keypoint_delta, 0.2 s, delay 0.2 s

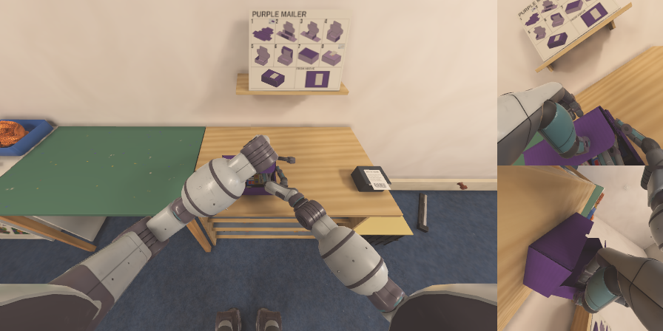R 118 609 489, 5 0 100, -100 -2 5, 1, tips 23 46 152, 31 68 155, 8 68 150. L 52 542 493, 1 98 20, 0 20 -98, 48, tips 21 -25 153, 30 -91 154, 6 -96 154. Base. Head 0 50. Camera 1542, 0 77 64, 100 0 0

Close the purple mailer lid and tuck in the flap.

R499508484522502499478500502t499492500i500515498m498517503 L499507497500501503500494511t501505501i500498500m500503500 B500500500
